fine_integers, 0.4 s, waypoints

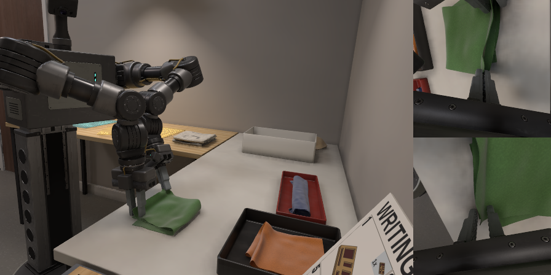R 589 -114 795, 11 2 -99, 97 21 11, 19. L 580 8 824, 57 -17 -80, -79 17 -59, 2. Base. Camera 1117 -581 1161, -55 81 -22, 82 57 5
58871,-11446,79480,19263,23815,1321,1893,58011,822,82367,-16748,21016,-7304,193,0,0,0

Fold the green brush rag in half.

59284,-11308,79243,19025,23489,2076,1058,58050,827,82335,-16760,21016,-7293,9,2,0,0
